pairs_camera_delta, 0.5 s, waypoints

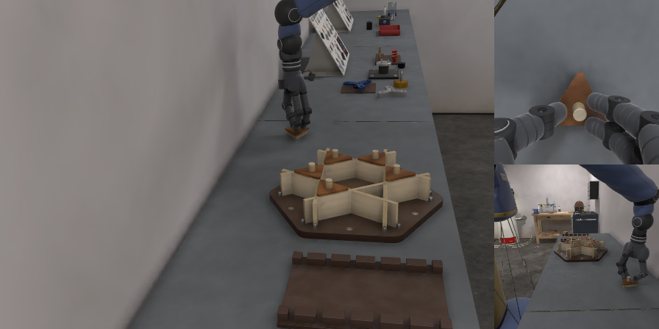R 163 -141 1855, 11 94 34, 40 27 -88, 21, tips 0 -22 176, 15 21 178, -15 21 178. Camera 669, -7 -91 -40

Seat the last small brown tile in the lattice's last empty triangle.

position x=+0 y=+0 z=-1 rotation rx=+0.0 ry=-0.1 rz=+0.1 grip=-13 thumb thumb_x=+0 thumb_y=+8 thumb_z=+0 index index_x=+0 index_y=-7 index_z=+0 middle middle_x=+0 middle_y=-8 middle_z=+0
